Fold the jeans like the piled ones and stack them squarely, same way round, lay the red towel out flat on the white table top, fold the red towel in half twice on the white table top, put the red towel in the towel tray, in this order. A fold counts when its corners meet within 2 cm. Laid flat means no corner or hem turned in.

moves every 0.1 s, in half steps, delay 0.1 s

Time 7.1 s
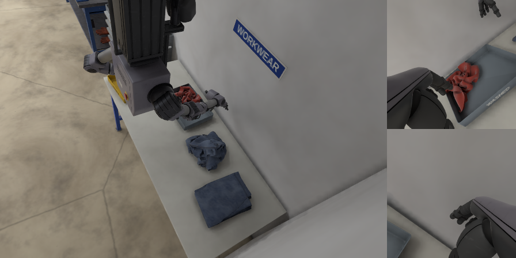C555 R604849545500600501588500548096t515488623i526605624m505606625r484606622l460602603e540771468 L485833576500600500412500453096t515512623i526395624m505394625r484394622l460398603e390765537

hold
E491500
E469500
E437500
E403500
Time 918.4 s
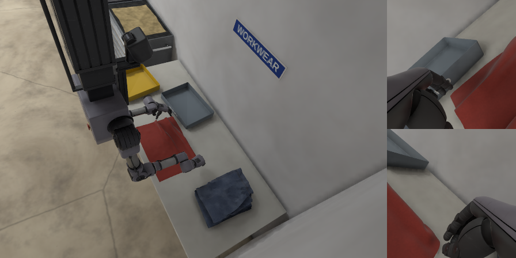C555 R570889446519596518570473567003t515538624i521556625m505556625r488556621l470557609e470830394 L502890546506600502407507463096t515512623i526394624m505394625r484394622l460398603e414830489

R459458451496500507500 L457458510502512492500
R457458450496500507500 L456458509502512492500
R460460454494500506500 L457458510502512492500
R460456452494500506500 L457456510502512492500
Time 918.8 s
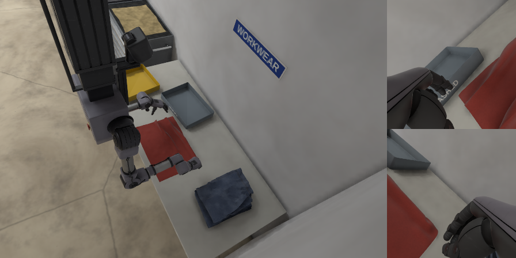C555 R561880436515598515571479567003t515538624i521556625m505556625r488556621l470558609e462829382 L493881548512599504405513471096t515512623i526394624m505394625r484394622l460398603e401830491

R464462459495500504500 L463462509501510494500
R477476475 L479478504
R495492493 L495494501
hold
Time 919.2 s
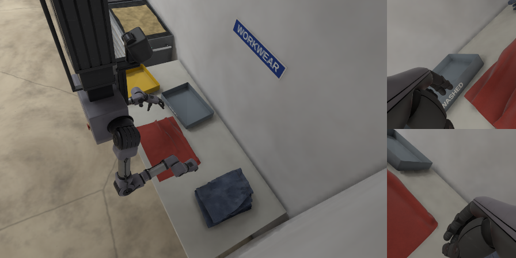C555 R553873428512599512571483568003t515538624i521556625m505556625r488556621l470558609e457826372 L486874550517598504404517478096t515512623i526394624m505394625r484394622l460398603e390828497

hold
hold
hold
B495500500
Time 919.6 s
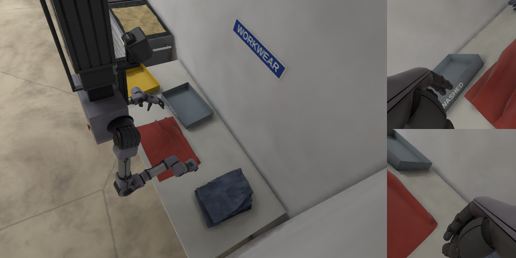C555 R554872428512599512571483568003t515538624i521556625m505556625r488556621l470558609e457826372 L486874550517599504404517478096t515512623i526394624m505394625r484394622l460398603e390828497

B483500500
B469499499
B456499499
B446499499
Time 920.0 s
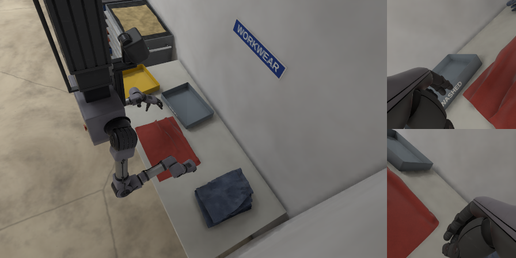C555 R549872425512599512571483568003t515538624i521556625m505556625r488556621l470558609e452826369 L481873547517598504404517478096t515512623i526394624m505394625r484394622l460398603e384828494

B440499499
B439499499
B440499499
B446499499
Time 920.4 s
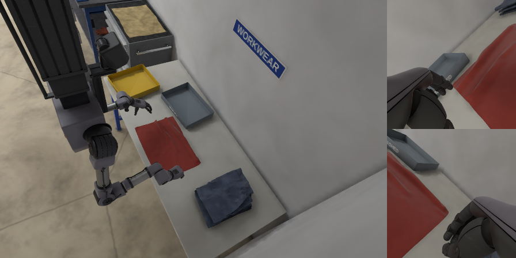C555 R528872412512599512572483568003t515538624i521556625m505556625r488556621l470558609e431826356 L461874535517599504404517478096t515512623i526394624m505394625r484394622l460398603e364828482

B457500499
B469500499
B484500499
hold
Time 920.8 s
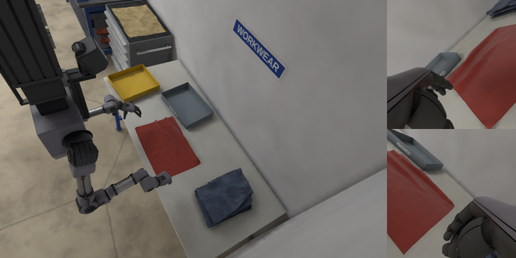C555 R510873402512599511572483567003t515538624i521556625m505556625r488556621l470558609e414826347 L444874525517599504404517478096t515512623i526394624m505394625r484394622l460398603e347828472

L505498503
hold
L498500499500502500500
hold
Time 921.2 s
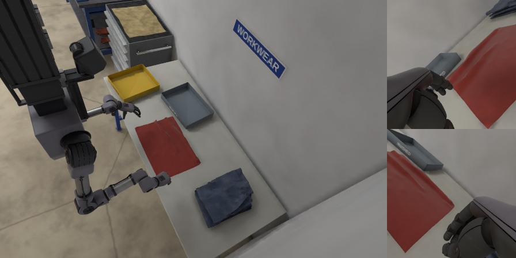C555 R510872402513599512572483567003t515538624i521556625m505556625r488556621l470558609e413826346 L444873525517598504404517478096t515512623i526394624m505394625r484394622l460398603e346828472

hold
R501502503t500499500i500501500m500501500r500501500l500501500 Li500502501
R500508509499500502500 L505508498499498502500t500497501i499507501m500504500r500504500l501503501
R499514518498502503500r500501500 L513516498500498504500t500493501i499511501m500507500r501507500l501505503
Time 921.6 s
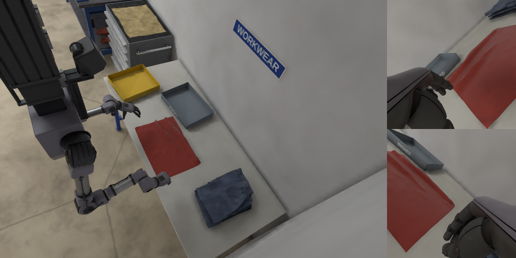C555 R510873402512599511572483567004t515537624i521557625m505556625r488556621l470558609e413826347 L443874524517598504404517479096t515512623i526395625m505394625r484394622l460398603e346828472

R500518525496502503500 L518518496500498504500t500490501i499511500m500510500r501510500l501507503
R500522525496502503500 L518518496500498504500t500489501i499510500m500510500r501510500l501506503
R498522524498502503500 L515520494499498506500t500490500i499510500m500511500r501510500l501505502
R499520522498502503500 L516518495497498505500t500490500i499510500m500511500r501510500l501506502
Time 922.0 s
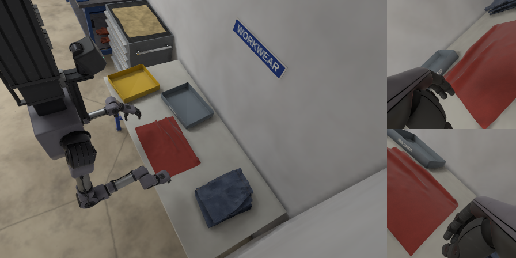C555 R510877407510599509573486567005t515537624i521557625m505557625r488557621l470558609e413828354 L447878524513599504404514477077t515500625i524410626m505406625r485406622l462406607e351829470

R499520522496502503500 L516518495498496503500t500489500i499511500m500511500r501510500l502507502
R498520524496502503500 L517518498500496504500t500489500i499511500m500511500r501511500l502509501
R497520521497502505500 L516518495500498504500t500490500i499511500m500511500r501511500l502510501
R499520522 L516520495500498504500t500490500i499511500m500511500r501511500l502510500
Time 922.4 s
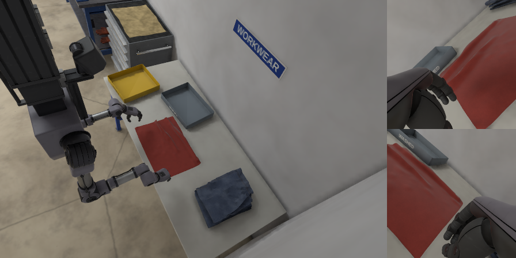C555 R509881411508599507574489566005t515537624i521557625m505557625r488557621l470558609e412829362 L450882523510599503404510475050t515487625i523424626m505420625r486420622l464416609e357830468

R501518523496502503500 L515518497500498504500t500490500i499511500m500511500r501511500l502510500
R498520524496502503500 L516518495499498506500t500490500i499511500m500510500r501511500l502510500
R500520525496502503500 L516518495497498505500t500490500i499506500m500510500r501511500l502510500
R499520522496500503500 L518518496498496503500t500490500i499506500m500511500l502510500
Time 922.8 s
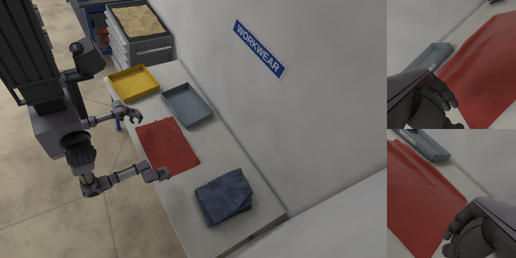C555 R509885416506600505576493565005t515537624i521557625m505557625r488557621l470558609e413830369 L453885522506600502404507474024t515475625i522438626m505434626r488434622l467429609e363830467

R498524520498500503500 L514524496t500490500m500506500r501506500l502510500
R499526513 L512526495t500495500m500504500r500504500l501505500
R500528509 L511528497t500499499i500502499l501505500
R498528508 L509528496t500498500
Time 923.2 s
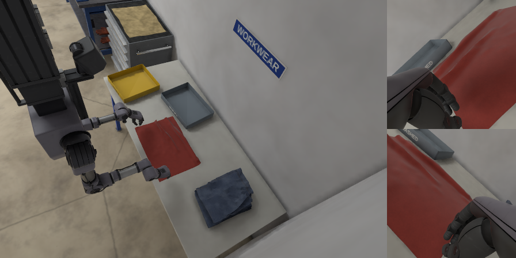C555 R509891420504600504576495565005t515537624i521557625m505557625r488557621l470558609e415830374 L456890521505600501404505472008t515465625i521442626m505442626r488441622l469439609e367830466

R499528511 L511528497t500498500
R500526509 L509528496
R501516507 L505518498
hold
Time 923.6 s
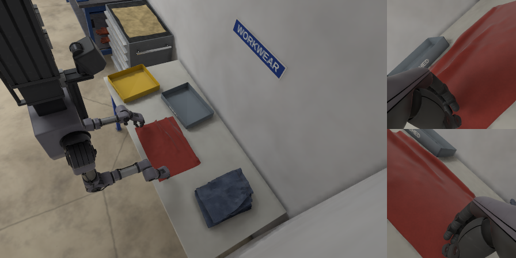C555 R509896422504600504576495565005t515537624i521557625m505557625r488557621l470558609e416830376 L458896520505600501404505472005t515464625i521443625m505443626r488442622l470442609e370830467

L500500500
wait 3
R500502500
L502500501
R502500501
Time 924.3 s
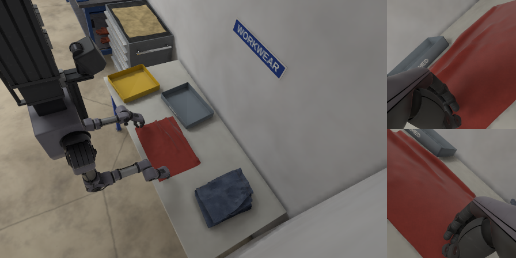C555 R509897422504600504576495565005t515537624i521557625m505557625r488557621l470558609e416830377 L458897520505600502404505472005t515463625i521443625m505443626r488442622l470442609e370830467

hold
hold
hold
R500502500 L500502500
R500508500 L500506500
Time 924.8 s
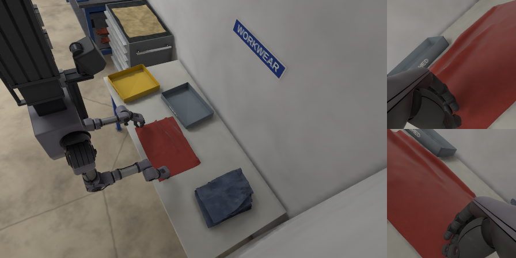C555 R509897422504600504576495565005t515537624i521557625m505557625r488557621l470558609e416830377 L458897520505600502404505472005t515463625i521443625m505443626r488442622l470442609e370830467

R500510500 L500510500
R500512500 L500512500
R500512500 L500512500
R500512500 L499512502
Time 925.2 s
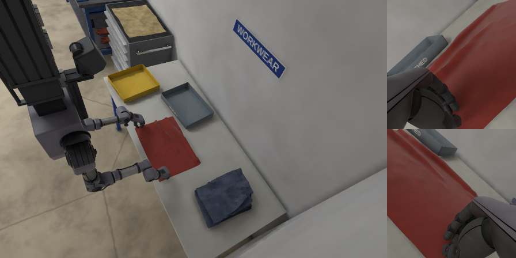C555 R509899422504600504576495565005t515537624i521557625m505557625r488557621l470558609e416830377 L458899520505600501404505472005t515463625i521443625m505443626r488442622l470442609e371830467

R500508500 L499510502
hold
R500500500
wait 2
L500502500
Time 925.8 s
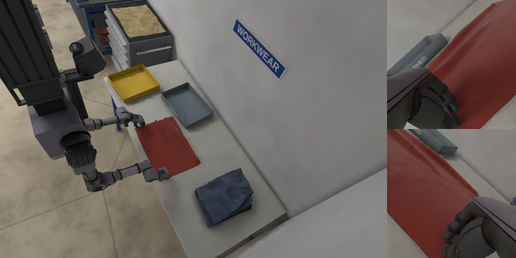C555 R509900422504600504576495565005t515537624i521557625m505557625r488557621l470558609e417830377 L458900520505600502404505472005t515463625i521443625m505443626r488442622l470442609e371830468

R502502501 L499504502
R502504501 L499506502
R502506501 L499506502
R500504500 L499506502
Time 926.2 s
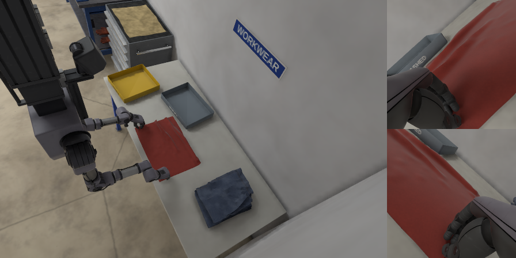C555 R509901422504600504576495565005t515537624i521557625m505557625r488557621l470558609e417830377 L458901521505600502404505472005t515463625i521443625m505443626r488442622l470442609e371830468

R500504500 L500506500
R500504500
hold
hold
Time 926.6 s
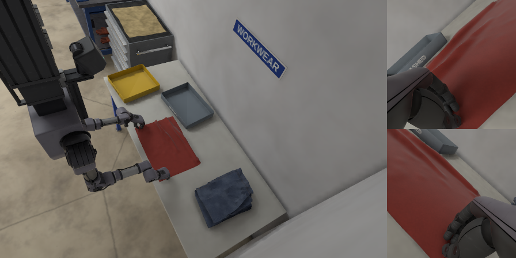C555 R509902422504600504576495565005t515537624i521557625m505557625r488557621l470558609e417830377 L458902521505600502404505472005t515463625i521443625m505443626r488442622l470442609e371830468

hold
R497502498 L497502498
R493504496 L491504495
R488504493 L486504492
R488504493 L484504491
R487506490 L483504490t500502500
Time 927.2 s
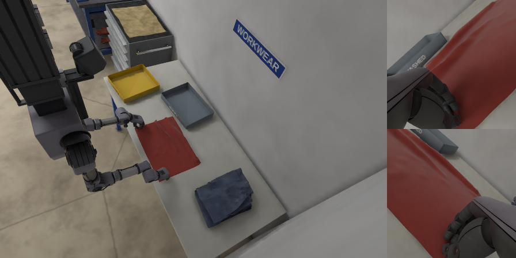C555 R508902422504600504576495565005t515537624i521557625m505557625r488557621l470558609e416830377 L457902520505600502404505472003t515462624i521443625m505443626r488442622l470442609e370830468

R489506491t500499501 L483504490501500503500
R487506490t500498501 L483504490t500503501
R484506491t500496502 L484504491t500503501
R484506491t500495502 L483506490t500503501
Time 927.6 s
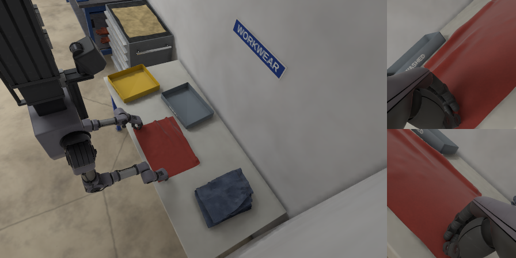C555 R506902420504600504576494565002t515540623i521557625m505557625r488557621l470558609e414830376 L454902519504600502404505472003t515462624i521443625m505443626r488442622l470442609e367830466

R484506491t500494502 L483506490t500504501
R485506489t500493502 L481506489m500500499
R484506488 L481506489t500505501
R484506488t500492501 L481506489
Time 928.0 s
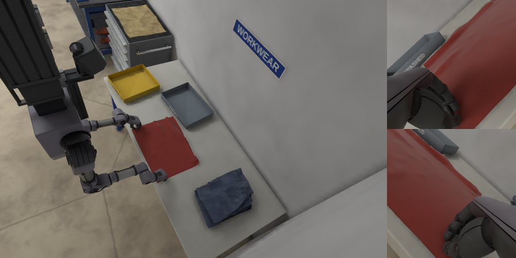C555 R504902419504600504576494565002t515540624i521557625m505557625r488557621l470558609e412830374 L451902517504600502404505472003t515462624i521443625m505443625r488442622l470442609e365830464

R483506490 L481504489
R486506492500500500500t500492501 L484504491t500504501i500499500m500499500r500502500l500501500
R491506495 Lt500497499i500501499m500501500r500505500l501504500
Rt499494502 Lt501491498i500504499
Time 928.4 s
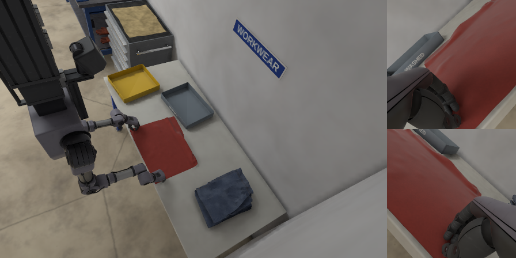C555 R502902417504600504576494565005t515537624i521557625m505557625r488557621l470558609e410830373 L448902516504600502404505472004t515463624i521443625m505443625r488443622l470442609e362830463

Lt500501500i500499500m500499500r500500499l500499500
Lt500498499i500501500m500501500r500501499l500501500
Lt501493497i500504499m500502499r500502500l500502500
Lt501490496i500506498m500503499
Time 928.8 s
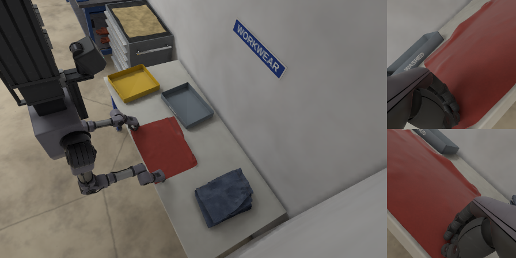C555 R502902417504600504576494565006t516536625i521557625m505557625r488557621l470558609e410830373 L448902516504600502404505472000t515458622i521445624m505443625r489446621l470445609e362830463

R498496499 Lt501492497r500501500
R502480501499502502500 Lt500509503i500496501m500498501r500498500l500498500
R512472507t499498500 Lt500509503r500495500l499495500
R500504500500500500500t500504499 L500500500i500496502
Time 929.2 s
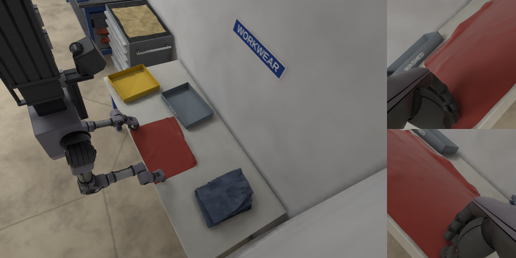C555 R502899417504600503576495564011t515532626i521557625m505557625r488557621l470558609e409830373 L448902516504600502404505472000t515458622i521445624m505444624r489447622l470446609e362830463

Lt499505502m500499501
Rt501504499 Lt499505502
hold
hold
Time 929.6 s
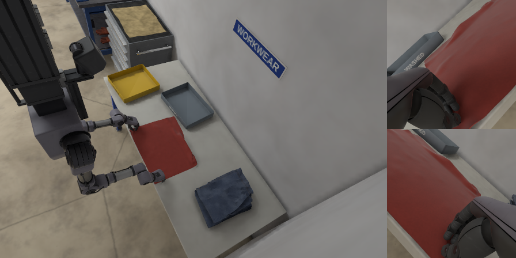C555 R501901417504600504576495565006t515536625i521557625m505557625r488557621l470559609e409830373 L448902516504600502404505472003t515461624i521442626m505443625r488443622l470442609e362830463

Lt499504501
R498502499 Lt499505501i500501500
R498504499501498498500
R498506499 Li500501499
R498508499 Lt499505501
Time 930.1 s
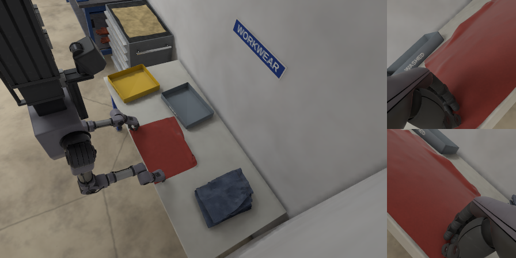C555 R502901417504600504576494565006t515537624i521557625m505557625r488557621l470559609e409830373 L448902516504600502404505472004t515463624i521443626m505443625r488443622l470442609e362830463

R500506500
R500506500
hold
hold
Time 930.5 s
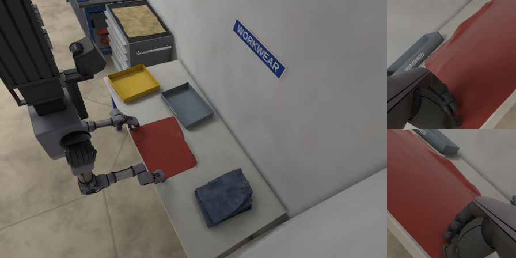C555 R502902417505600504575494565005t515537624i521557625m505557625r488557621l470559609e410830373 L448902516504600502404505472005t515464624i521443625m505443625r488443622l470442609e362830463

R497506498
R491506495t499499500
R484504491
R481504489t499498501 Lt500503501
R481504489
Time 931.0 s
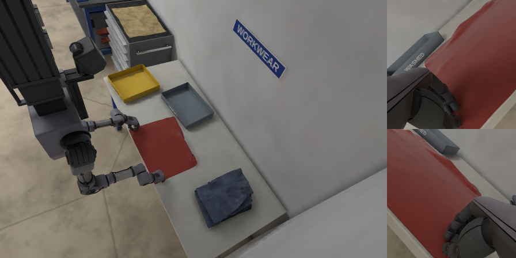C555 R500902416504600504575494565004t515539624i521557625m505557625r488557621l470559609e408830372 L448902516504600502404504472006t515464624i521443625m505443625r488443622l470442609e362830463

R483506490t500496501
R481506489
R481506489499500502500t500495501
R479506488t500494502
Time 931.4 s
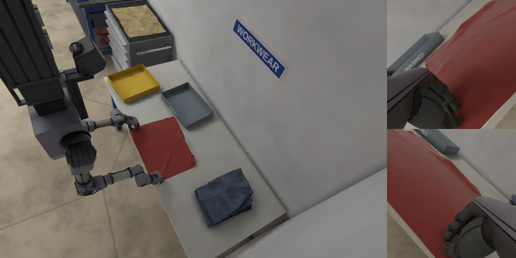C555 R498902415505600504575494565003t515540623i521557625m505557625r488557621l470559609e406829371 L448902516504600502404504472006t515464625i521443625m505443625r488443622l470442609e362830463

R481506489
R479506488t499493502
R479506488t499493502
R481506489 Lt500502500
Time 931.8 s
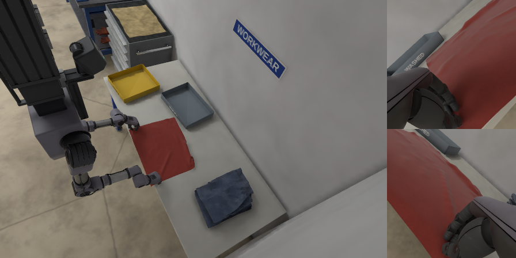C555 R494902413504600504576494565004t515538624i521557625m505557625r488557621l470559609e403829369 L448902516504600502404504472006t515464625i521443625m505443625r488443622l470442609e362830463

R481506489
R481506489t500501500
R481506489t501503499
R481506489t501504499
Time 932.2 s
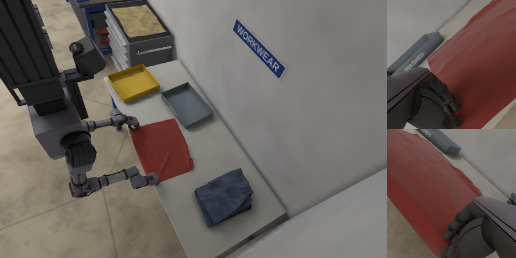C555 R491902411505600504576494565010t514532626i521557625m505557625r488557621l470559609e400828367 L448902516504600502404504472005t515464624i521443625m505443625r488443622l470442609e362830463

R483502490m500501501
R485502489
R485504489
R484506491499502502500
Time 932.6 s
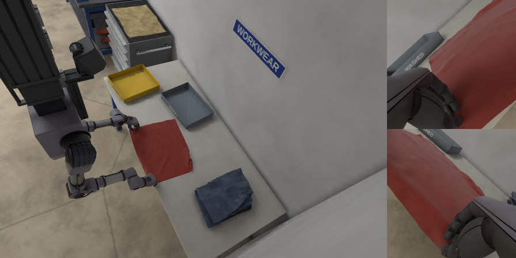C555 R487903409504600504576494565006t515536625i521557625m505558626r488557621l470559609e396827365 L448902516504600502404504472005t515463624i521443625m505443625r488443622l470442609e362830463

R484506491
R486504492
hold
Lt499503501
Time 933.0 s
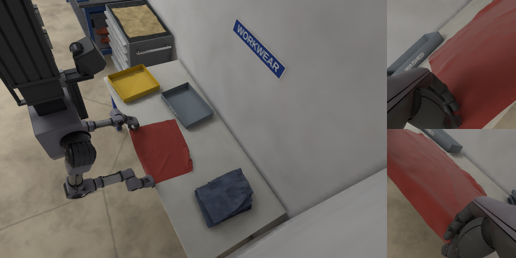C555 R484904407503600503576495565006t515536625i521557625m505558626r488557621l470559609e394827365 L448902516504600502404504472005t515463624i521443625m505443625r488443622l470442609e362830463

hold
hold
hold
R498482499t500498500i500502500m500502500r500503500l500502500 L498490499t500507501i500496500m500496500r500496500l499496500
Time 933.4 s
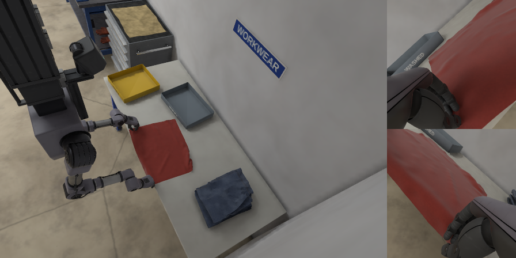C555 R484904407503600503576495565006t515536625i521557625m505558626r488557621l470559609e394826365 L448902516504600502404504472005t515463624i521443625m505443625r488443622l470442609e362830463

R498464499t500494500i501506500m500505500r499506500l499506500 L498476499t500511501i501493500m500493500r499492500l499494500
R500456500501498498500t500491500i501509500m500508500r499509500l498507500 L500466500t500511500i501490500m500491500r499491500l499493500
R504456500t500489500i501511500m500510500r499510500l498508500 L500466500499500497500t500505499m500493500r499493500l499493500
R515460497505490498500t500489500i501511500m500511500r499511500l498510500 L500470500t500501499
